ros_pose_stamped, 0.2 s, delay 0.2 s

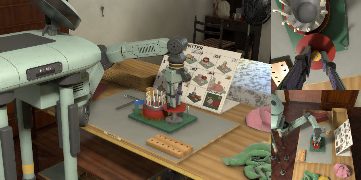R 652 -148 120, 0 0 -100, 97 -23 0, 22. Base. Camera -648 -1124 763, 69 64 -34, 68 -73 1
pose: {position: {x: 0.6524, y: -0.1483, z: 0.1200}, orientation: {x: 0.785, y: 0.620, z: -0.001, w: 0.002}}
gripper: {position: 0.0221}
base: {forward: 0.0000, left: 0.0000, turn_left: 0.000}

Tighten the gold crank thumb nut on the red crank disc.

pose: {position: {x: 0.6523, y: -0.1472, z: 0.1199}, orientation: {x: 0.980, y: 0.198, z: -0.001, w: 0.001}}
gripper: {position: 0.0004}
base: {forward: -0.0001, left: 0.0002, turn_left: 0.000}
